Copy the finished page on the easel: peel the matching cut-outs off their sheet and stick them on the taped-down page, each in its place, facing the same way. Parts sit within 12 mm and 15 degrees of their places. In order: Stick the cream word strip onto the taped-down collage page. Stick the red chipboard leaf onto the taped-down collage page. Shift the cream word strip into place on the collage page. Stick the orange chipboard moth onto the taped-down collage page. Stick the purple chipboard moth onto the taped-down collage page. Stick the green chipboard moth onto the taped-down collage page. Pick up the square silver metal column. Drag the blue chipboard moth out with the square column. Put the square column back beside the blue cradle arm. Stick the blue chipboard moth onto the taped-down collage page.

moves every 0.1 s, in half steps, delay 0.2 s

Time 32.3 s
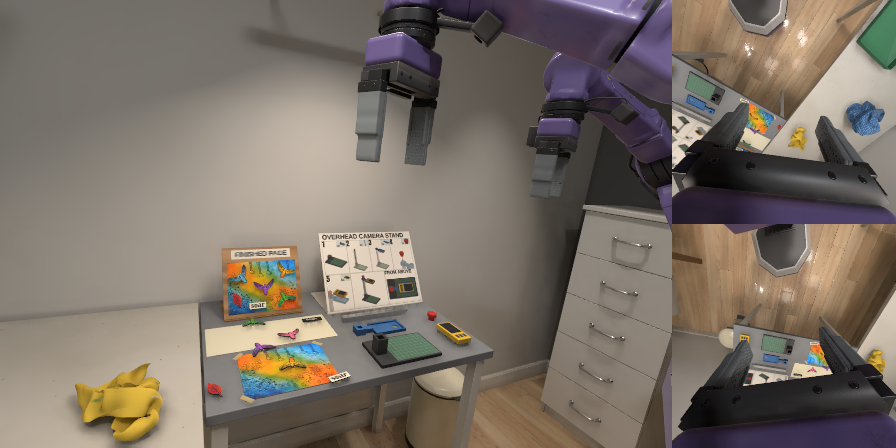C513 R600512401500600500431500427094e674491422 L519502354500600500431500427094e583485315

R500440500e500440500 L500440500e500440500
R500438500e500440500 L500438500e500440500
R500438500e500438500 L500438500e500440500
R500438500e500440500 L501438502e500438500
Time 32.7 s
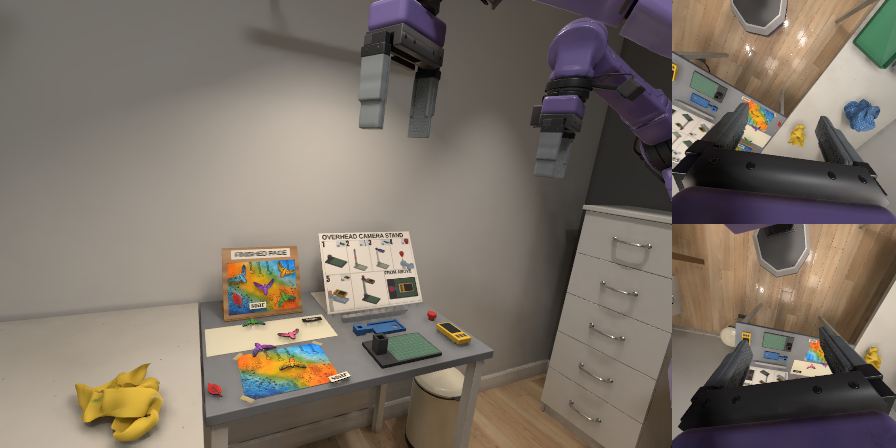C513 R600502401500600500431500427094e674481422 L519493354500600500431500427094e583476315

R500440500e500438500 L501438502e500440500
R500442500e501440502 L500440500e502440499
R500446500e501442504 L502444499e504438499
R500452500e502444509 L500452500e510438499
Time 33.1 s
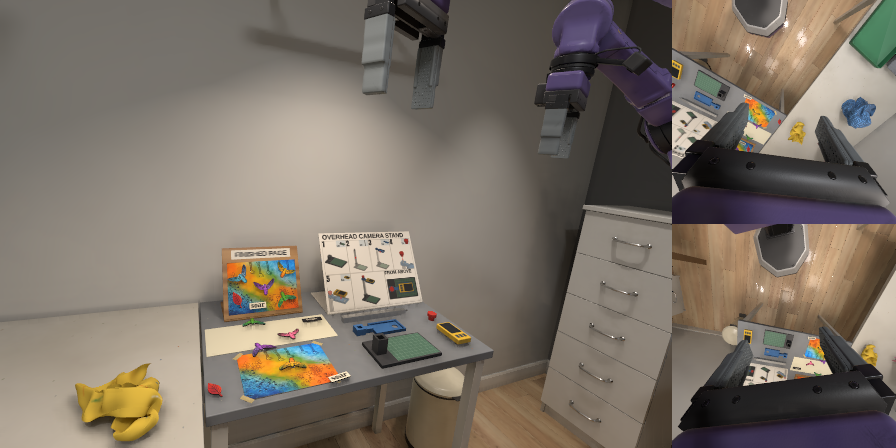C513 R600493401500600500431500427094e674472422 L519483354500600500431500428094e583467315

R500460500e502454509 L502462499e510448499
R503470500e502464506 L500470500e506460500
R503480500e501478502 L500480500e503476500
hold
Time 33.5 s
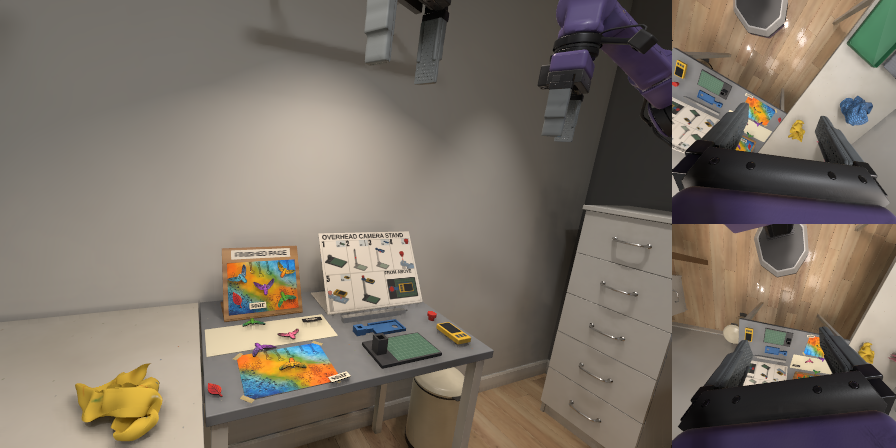C513 R600487401500600500431500427094e674465423 L519477354500600500431500428094e584458315

L500494500
hold
hold
R500498500 B501500501
B504500507
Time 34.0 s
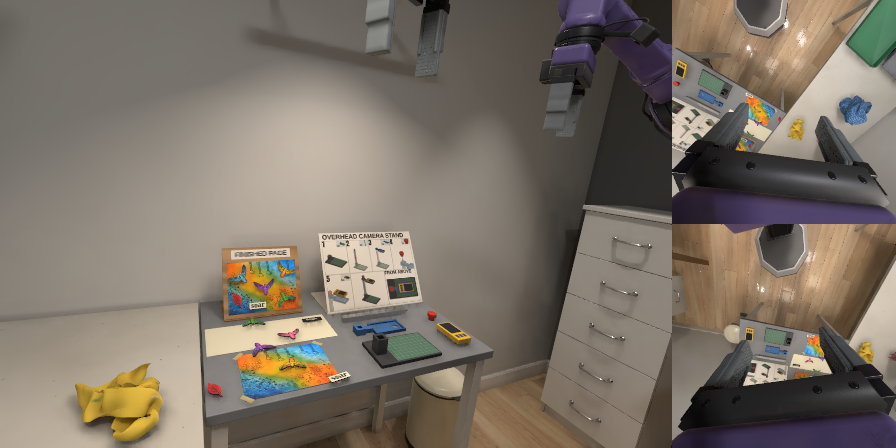C513 R600485401500600500431500427094e674463423 L519475354500600500431500427094e584457315

B510500517
B517500530
L493502501 B524501541
R490502501 B531501552
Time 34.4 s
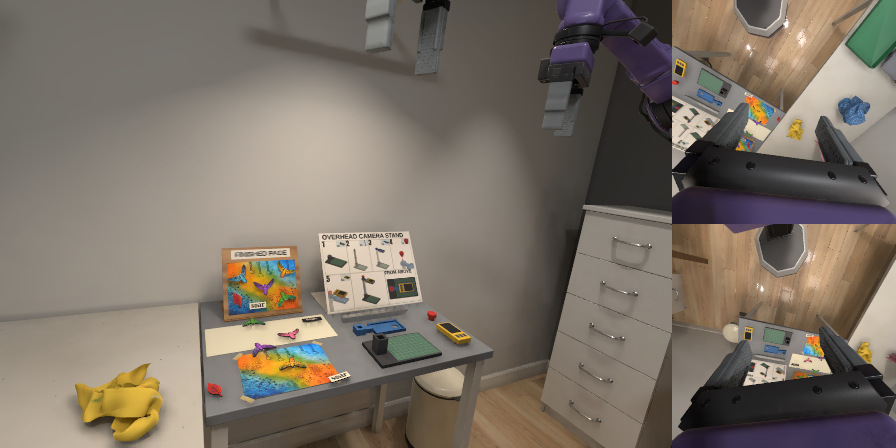C513 R597485401500600500433500426094e668463426 L518475352500600500433500426094e582457314

L493502498 B536502561
R493500498 B541502568
B544503575
L499500496 B548503579
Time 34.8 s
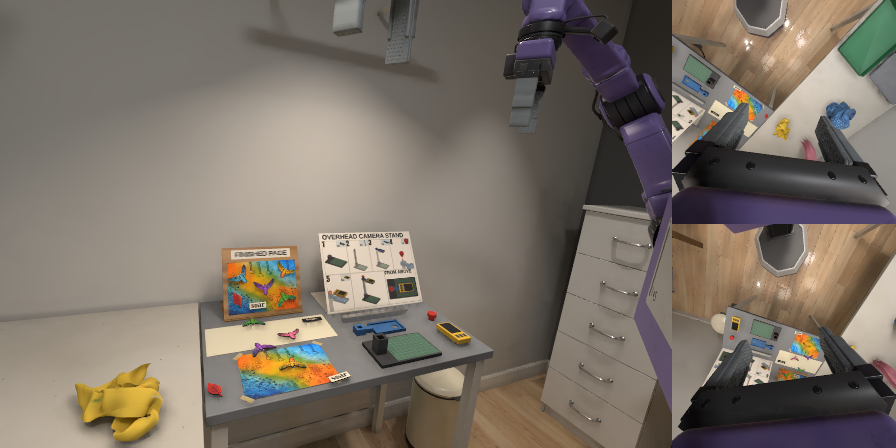C513 R576485400500600500445500416094e641463436 L506475339500600500445500416094e575457311

B549504584
B551504585
B551504586
B551504583
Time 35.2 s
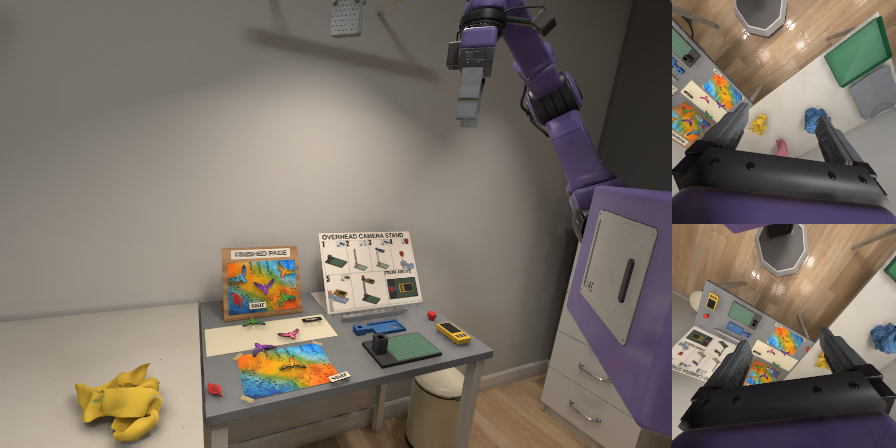C513 R548485392500600500465500406094e602463441 L493475317500600500465500406094e566457305

B548504581
B545504576
B542503569
B538503561
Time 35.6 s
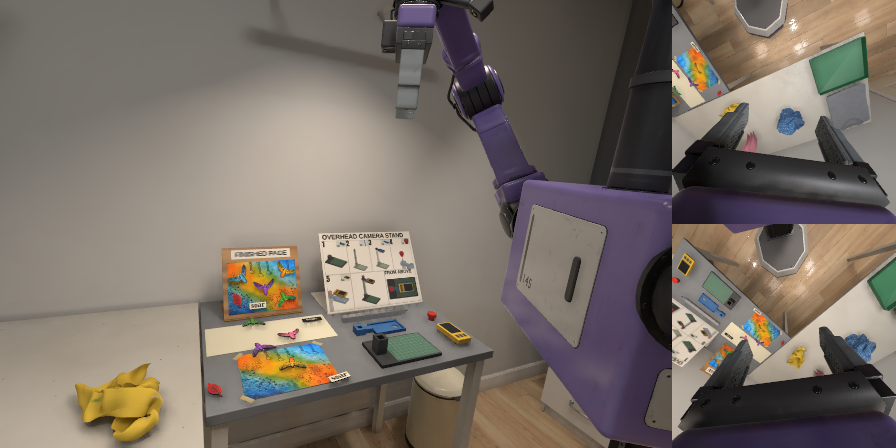C513 R520485377500600500488500401094e562463438 L484475291500600500488500401094e559457297

B532502552
B526502543
R505498503 L505498503 B519501531
B513501521
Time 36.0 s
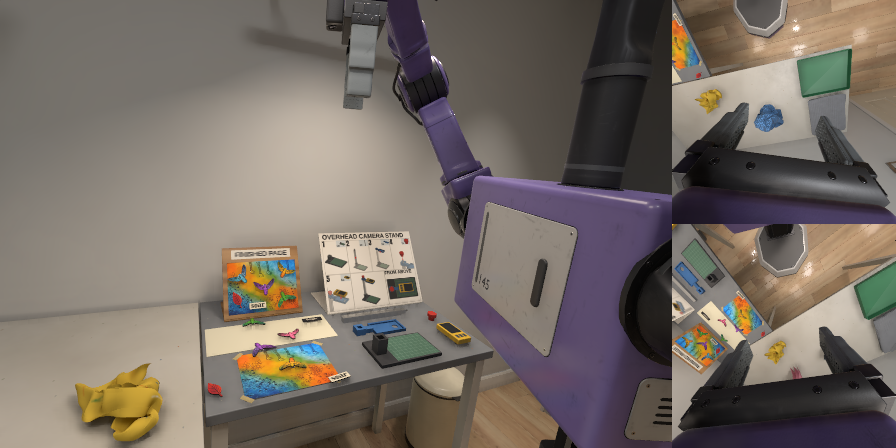C513 R503485362500600500505500400094e537463430 L482476271500600500505500400094e555457291

L504498505
L502496506 B503501499
B503501490
L501498504 B506501481
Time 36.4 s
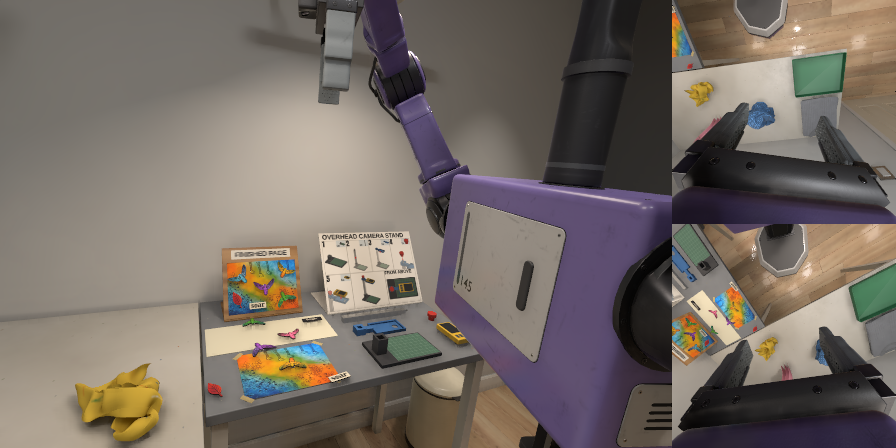C513 R498485357500600500510500400094e531463428 L482476266500600500510500400094e554457289

B509501471
R494502502 B512500461
L494502502 B515500452
B517500443
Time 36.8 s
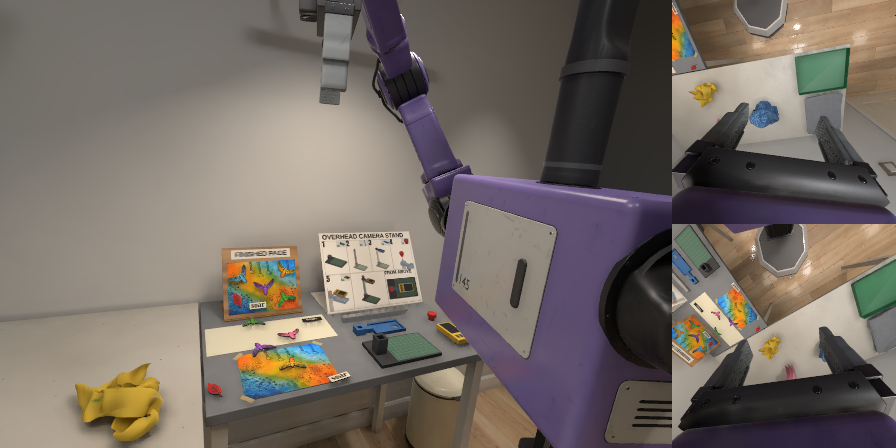C513 R497485362500600500504500400094e532463432 L475475272500600500504500400094e546457292

L500498506 B519500436
B521499428
R500500503 L500498503 B523499422
L497500503 B525499417
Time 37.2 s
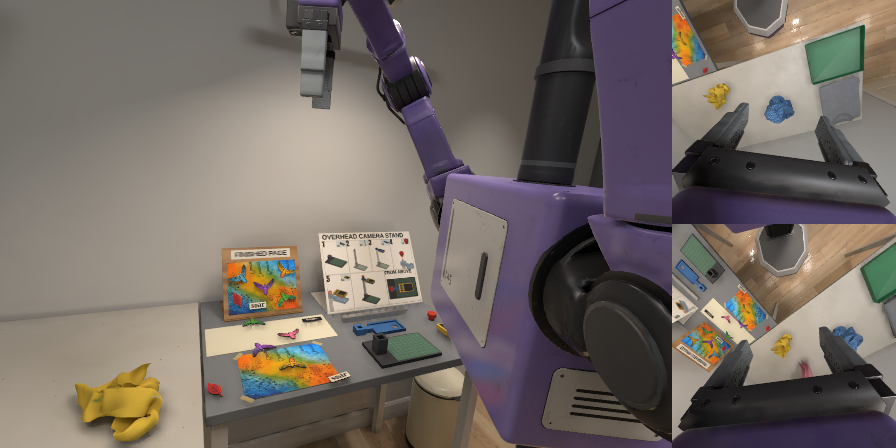C513 R492485376500600500489500401094e538463440 L456475290500600500489500401094e529457299

R498500504 B527498413
L498500504 B528498407
B528498404
B529497404
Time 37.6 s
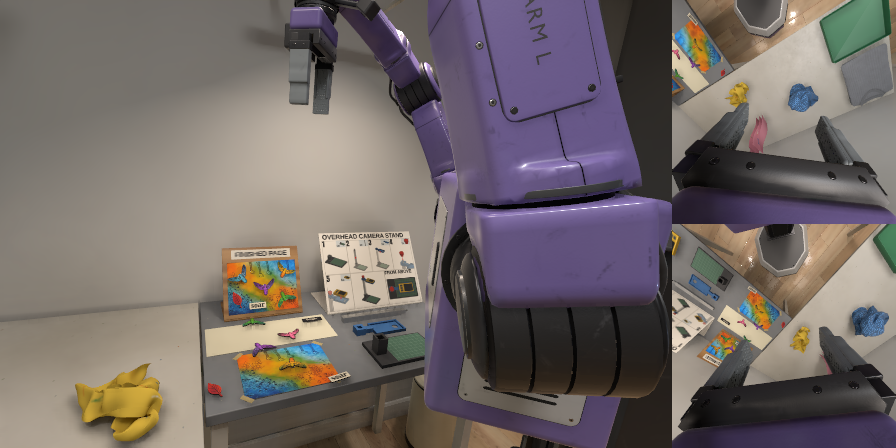C513 R489485397500600500468500405094e548463449 L435475320500600500468500405094e507457314

B529497404
B529497405
B528497408
B528497411
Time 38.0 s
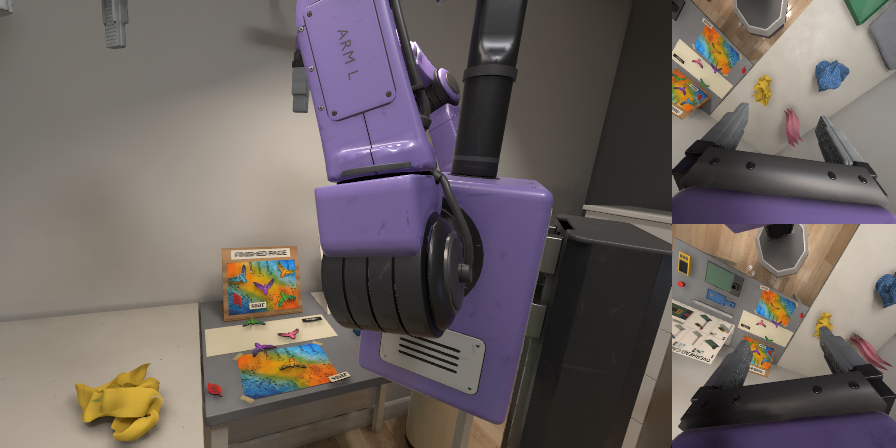C513 R491485421500600500445500416094e562463456 L420475361500600500445500416094e488457336

B526497415
B525497420
B523498426
L503498497 B521498434
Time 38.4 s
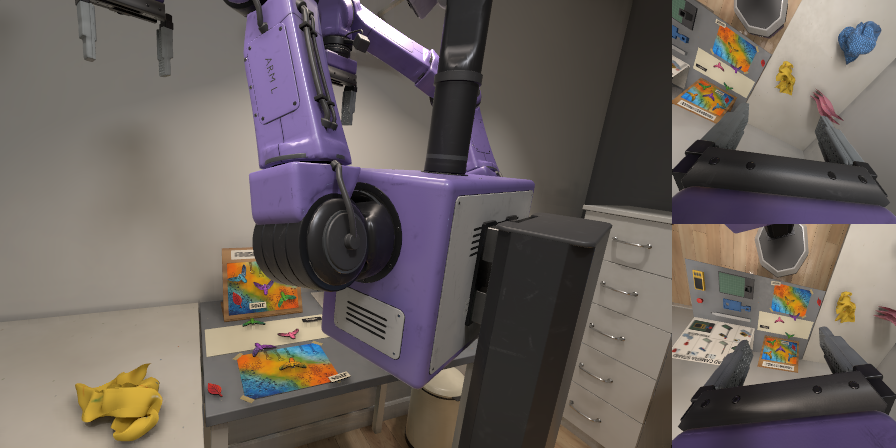C513 R499485442500600500427500432094e576463459 L415475401500600500427500432094e476457360

B519498441
L500500494 B517498448
B514499457
R500500497 L499500496 B511499466
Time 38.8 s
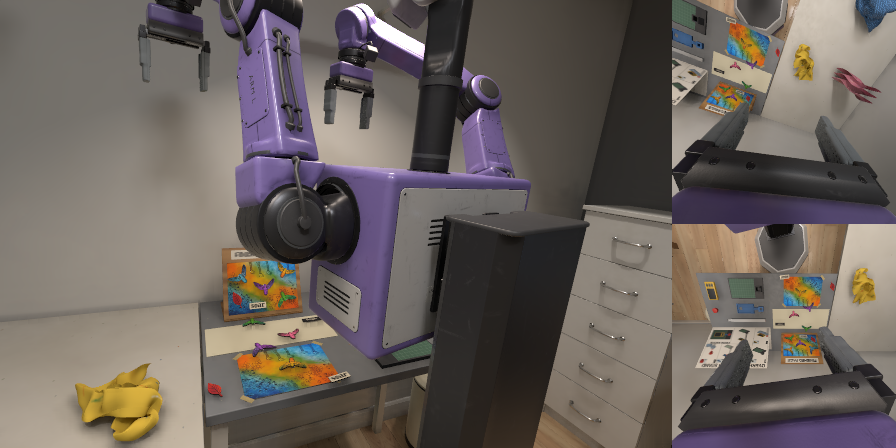C513 R508485457500600500415500447094e586463460 L419475432500600500415500447094e471457379

R499500496 B509499474
B506499483
L498498494 B503499492
R497498497
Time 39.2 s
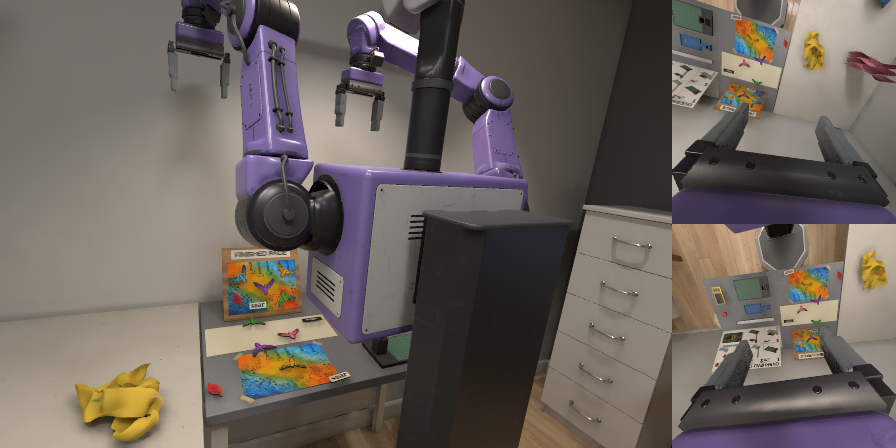C513 R514485464500600500411500455094e591463460 L422475447500600500411500455094e469457388

hold
hold
hold
hold
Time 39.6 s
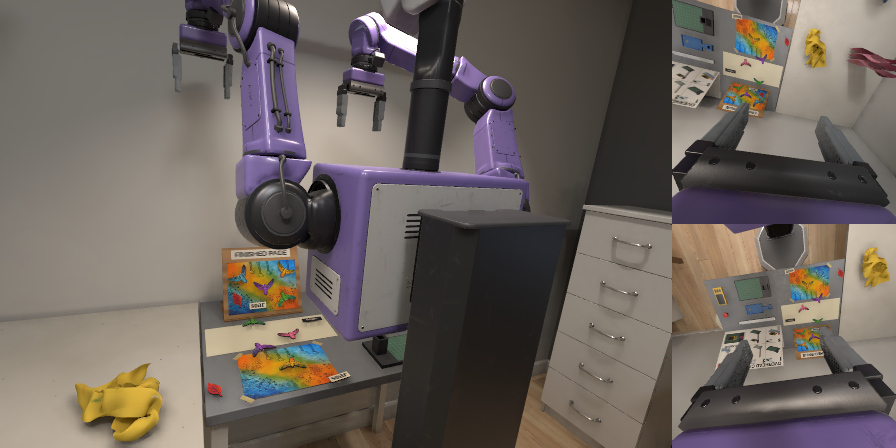C513 R514485464500600500411500455094e591463460 L422475447500600500410500455094e469457388

B500500500
Le491500492
Le478498484
Le468500475
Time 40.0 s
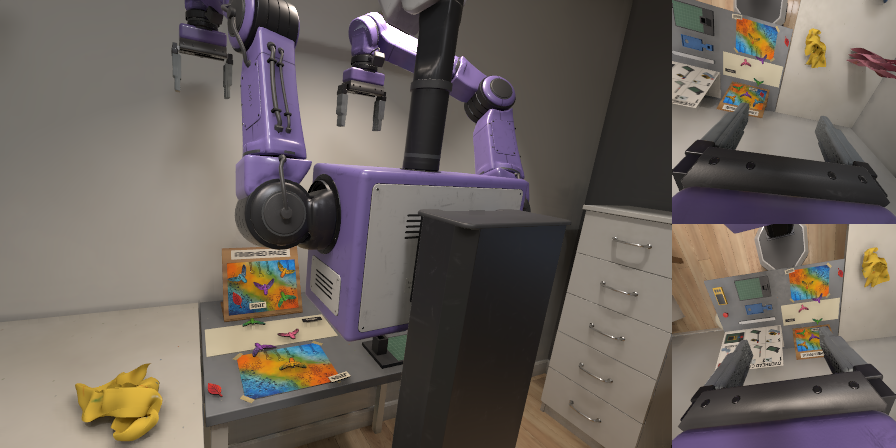C513 R514485465500600500411500455094e591463460 L422475448500600500411500455094e469457388

L499500498500500500460e459500472
L504510499500502500460e449502460
L513526499499506498465e420510442
L526544496499512498500e388526423
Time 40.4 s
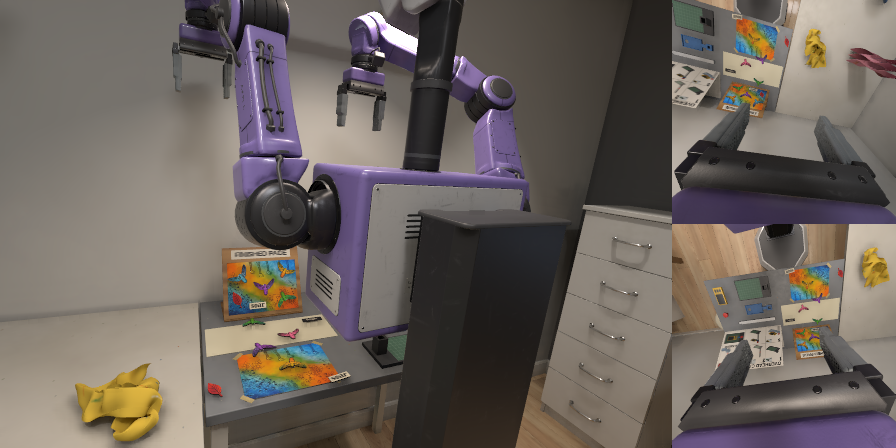C513 R514485464500600500411500455094e591463460 L422475447500600500411500455061e464457384

L543572492500522500500e369542410
L559596489503532500500e367556411
L576620487504542502500e368576424
L586634486504546502500e368594448
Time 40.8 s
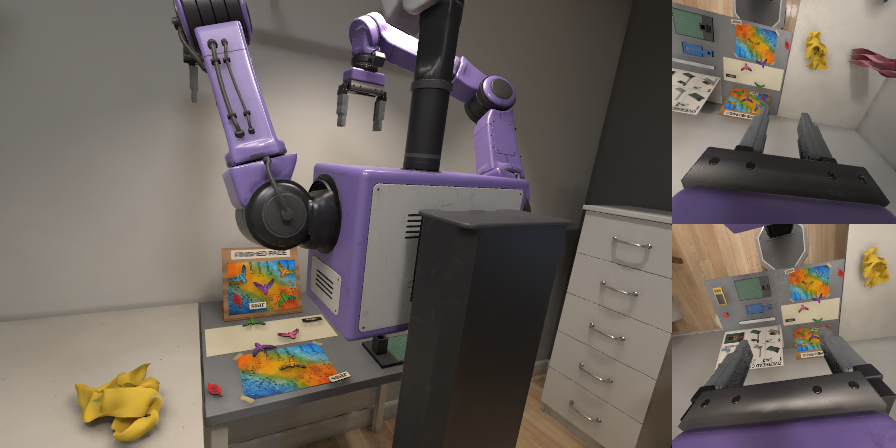C513 R514485464500600500411500455094e591463460 L426483447501600498408500461041e446461372

L592644487503548500500e370610475
L592646487503546500500e390608492
L590648485502546499500e415596502
L589650484500546500500e438578508
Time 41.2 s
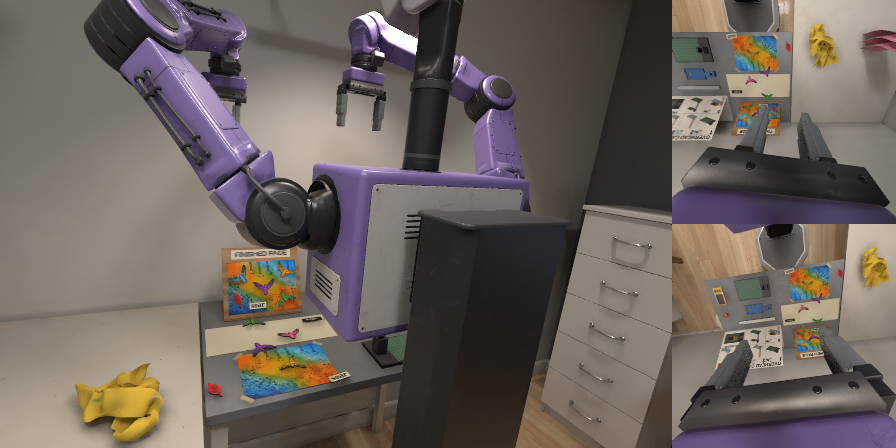C513 R514485464500600500411500455094e591463460 L439504445500600499401500484041e427476366

L591652482499548498500
L593654482499548498500
L593654482499548498500
L592654484499548498500
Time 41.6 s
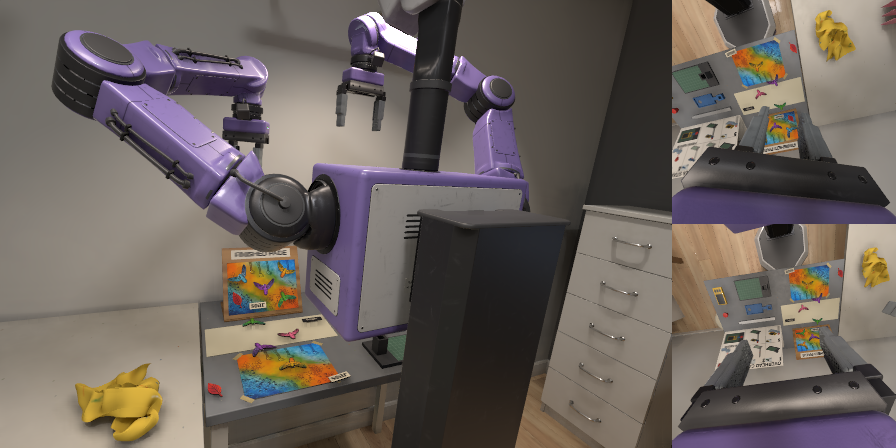C513 R514485464500600500411500455094e591463460 L452526443499600500400499508041e418487368

L590654485499548498500
L590654485500548497500
L592656484499548498500
L592656481499548498500e500536595
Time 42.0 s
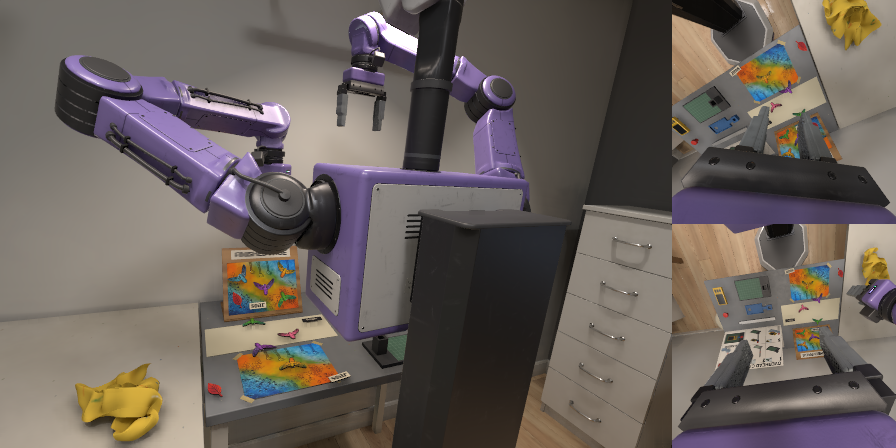C513 R514485464500600500411500455094e591463460 L466549441499600500405499532041e416491375

L592656481499548498500e508542610
L592656481499548498500e514554620
L592656484500548497500
L591656482500548497500
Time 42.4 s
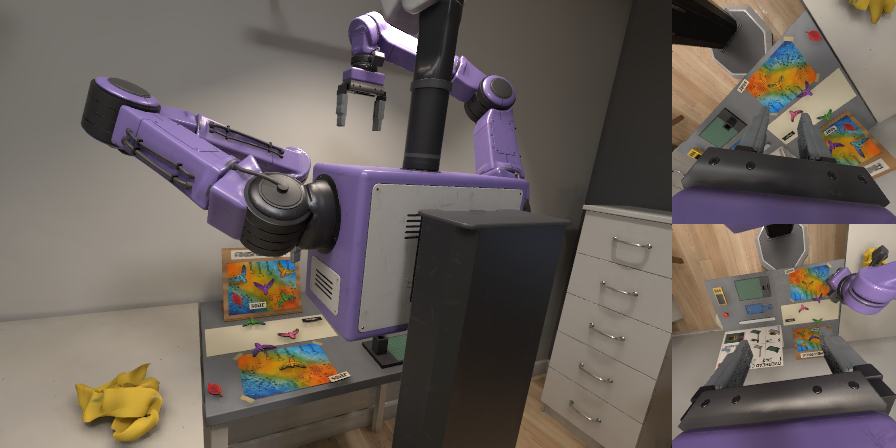C513 R514485464500600500411500455094e591463460 L479573439499600500416499554041e417497390

L591656482500546497500e550580631
L591656482499544498500e558592627
L585660482499538498500e568606618
L581660483500532500500e576614606
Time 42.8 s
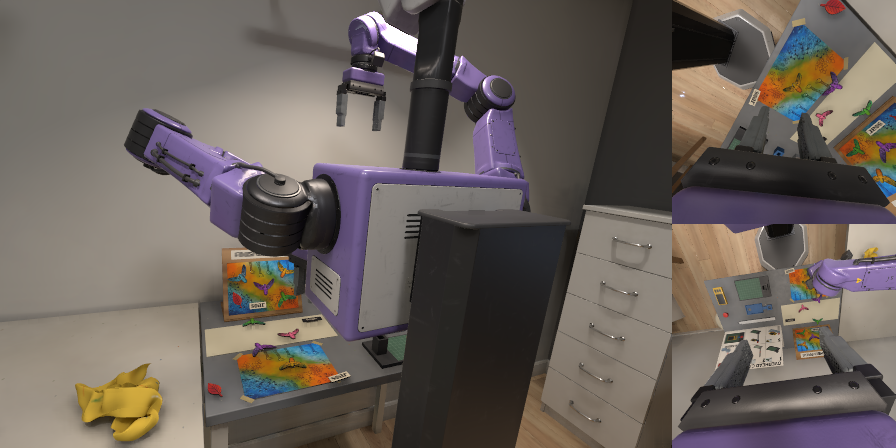C513 R514485464500600500411500455094e591463460 L493596436500600500431499573041e424507410

L573658484500524500500e573618587
L566646485500518500500e572614567
L550622488500514500500e559594547
L536590490e542574527
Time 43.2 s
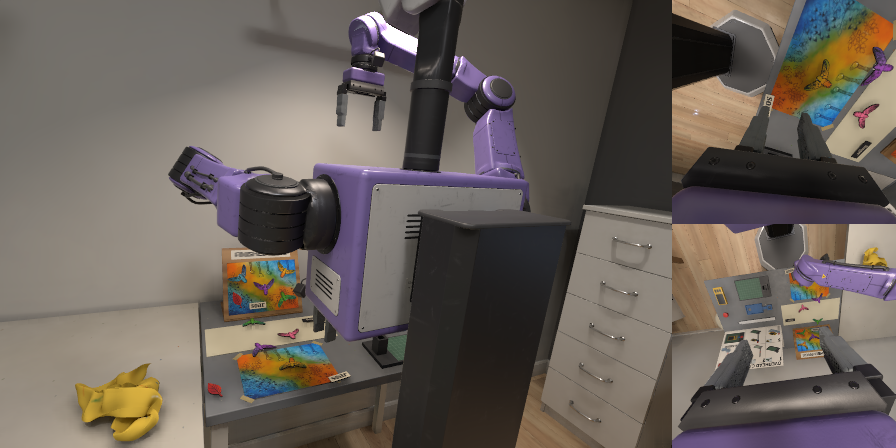C513 R514485464500600500411500455094e591463459 L505619435500600500444500583041e435524425

L520556493e526544515
hold
hold
hold
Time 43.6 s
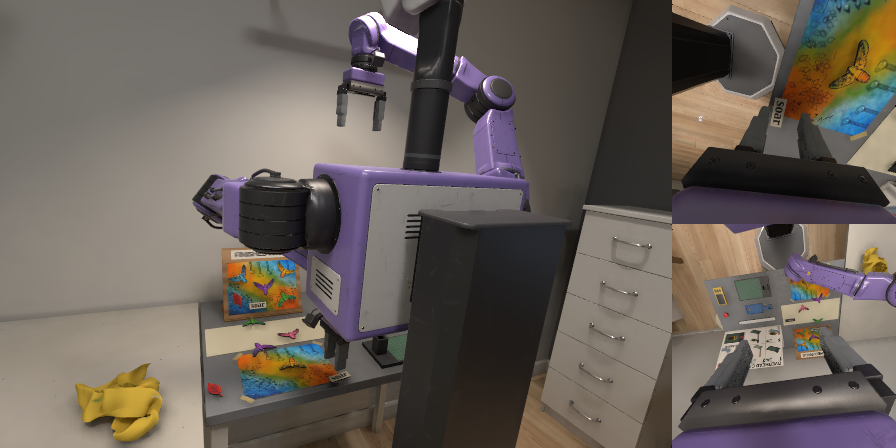C513 R514485464500600500411500455094e591463460 L511632433500600500448500586041e440533428

hold
hold
L513502502500502500500
L525502505500504500500
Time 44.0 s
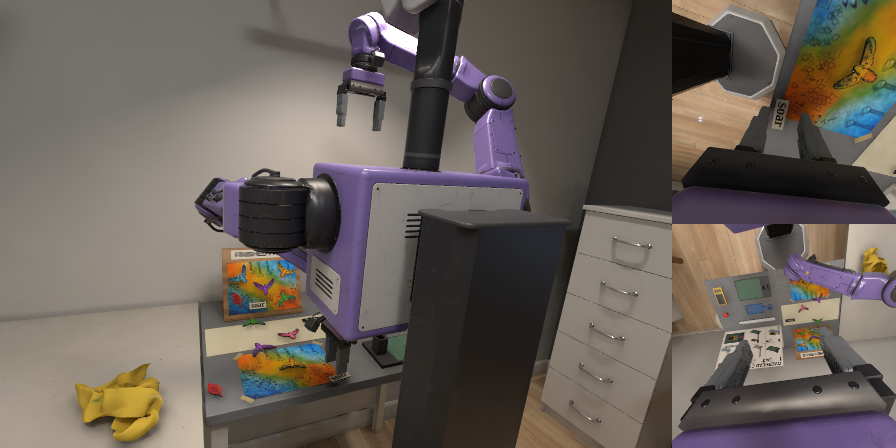C513 R514485464500600500411500455094e591463460 L511633433500600500448500586041e440533428

L525502505
hold
hold
L503500500
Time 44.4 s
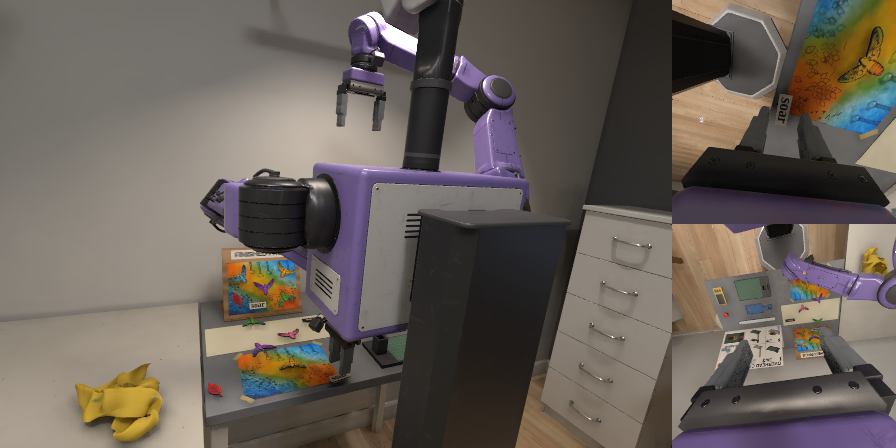C513 R514485464500600500411500455094e591463460 L514634434500600500450500586041e443534430

hold
hold
L500516500
L500532500
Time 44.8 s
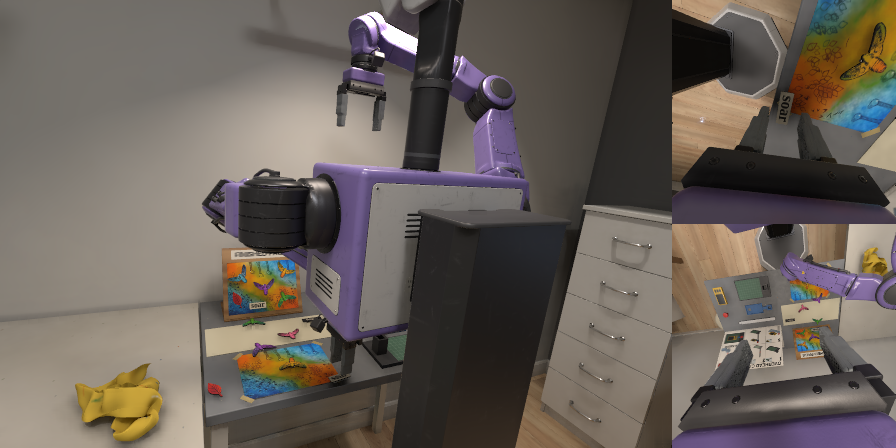C513 R514485464500600500411500455094e591463460 L514634434500600500450500586041e443534430

L500548500
L499550498e505538496
L499538498e505532496
L499522498
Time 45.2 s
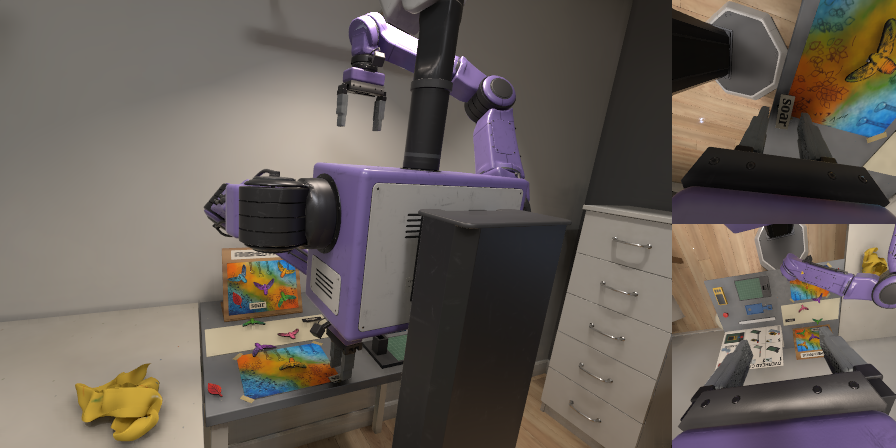C513 R514485464500600500411500455094e591463460 L514639434500600500450500586041e445538430

L500510500
L500504500502500499469
hold
L500500500
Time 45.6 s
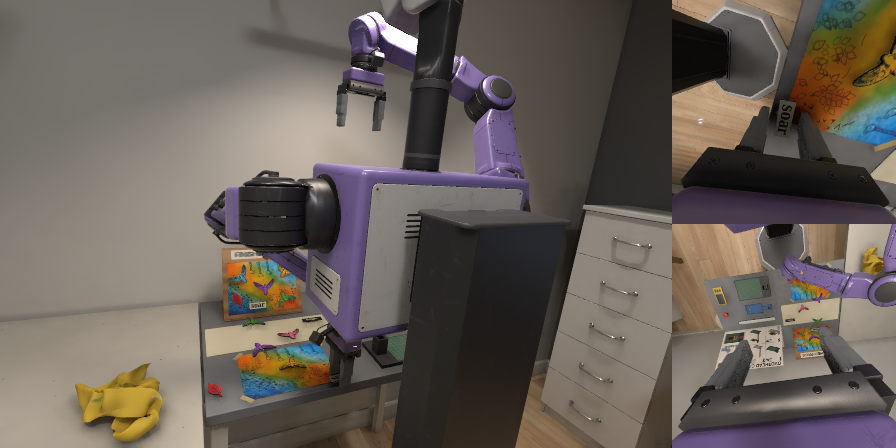C513 R514485464500600500411500455094e591463460 L514642434500600500450500586033e445540430

hold
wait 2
L500482500
L493464498500502500500
L462452490500504500500
